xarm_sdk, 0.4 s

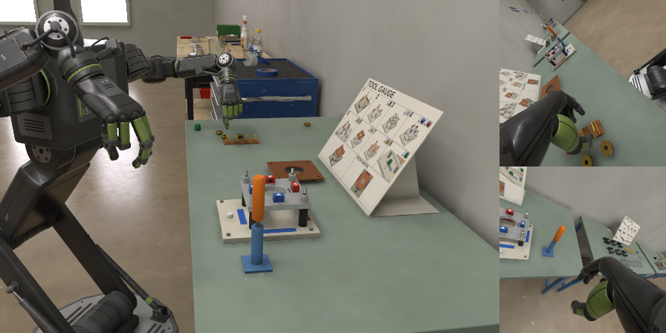R 429 -329 246, 0 0 -100, 100 -8 0, 41, tips 15 19 124, 24 75 125, 6 75 126, -10 40 66, -21 39 60. L 264 458 75, 0 0 -100, -50 87 0, 25, tips 15 -19 124, 15 -75 126, 6 -44 74, -10 -40 66, -21 -39 59. Base. Camera 882 -916 517, -33 87 -37, 93 36 2
right.set_servo_cartesian([428.7, -329.5, 246.2, 180.0, 0.2, 85.2])
right.set_gripper_position(361)
right.move_thumb(14.8, 18.8, 124.4)
right.move_index(23.9, 74.7, 125.3)
right.move_middle(6.4, 74.5, 125.6)
right.move_ring(-9.8, 40.3, 65.8)
right.move_little(-21.1, 38.6, 59.6)
left.set_servo_cartesian([263.7, 457.8, 75.4, -179.9, 0.1, -149.9])
left.set_gripper_position(222)
left.move_thumb(15.0, -19.1, 124.2)
left.move_index(15.5, -74.7, 125.8)
left.move_middle(6.3, -43.7, 74.2)
left.move_ring(-9.8, -40.2, 66.0)
left.move_little(-21.2, -39.0, 59.3)
base.move(0.0, 0.0, 0.0)

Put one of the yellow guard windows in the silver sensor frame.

right.set_servo_cartesian([428.8, -329.4, 246.2, 180.0, 0.1, 85.2])
right.set_gripper_position(364)
right.move_thumb(14.8, 18.9, 124.4)
right.move_index(23.8, 75.0, 125.3)
right.move_middle(5.9, 75.3, 125.7)
right.move_ring(-9.9, 40.4, 65.7)
right.move_little(-20.8, 38.6, 59.5)
left.set_servo_cartesian([266.8, 457.3, 67.9, -179.9, 0.1, -149.9])
left.move_thumb(15.0, -18.3, 124.5)
left.move_index(15.5, -74.6, 125.8)
left.move_middle(6.3, -43.6, 73.8)
left.move_ring(-9.8, -39.7, 66.3)
left.move_little(-21.0, -39.1, 58.6)
base.move(0.1, 0.0, 0.0)
